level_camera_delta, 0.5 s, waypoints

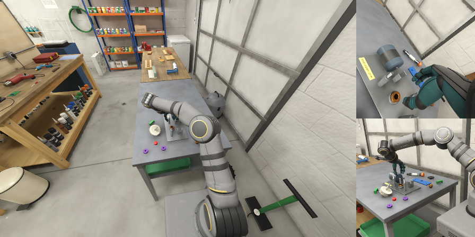R -42 519 540, 4 100 2, 89 -4 45, 41, tips 13 12 104, 20 66 106, 5 66 105. Base. Camera 628, 0 69 72, 100 0 0

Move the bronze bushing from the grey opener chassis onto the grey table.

R501577500500501499501t500500500i500500500m500500500 B500500500
